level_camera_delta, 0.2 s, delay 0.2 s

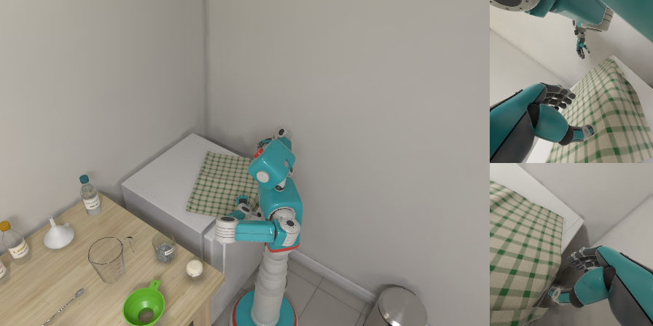R 160 1233 1508, -25 94 -22, -80 -8 59, 41, tips 10 5 82, 14 56 83, 3 57 83, -8 57 80, -18 58 72. L 65 1228 1123, 3 87 49, 2 49 -87, 41, tips 10 -5 82, 14 -56 82, 3 -56 83, -9 -57 80, -18 -58 72. Camera 1322, 4 66 75, 100 -5 0

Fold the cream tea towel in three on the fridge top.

R472497505511484493499t500500500i500500500m500500500r500500500 L463502509495465499490t500495500i500505500m500505500r500504500l500504500
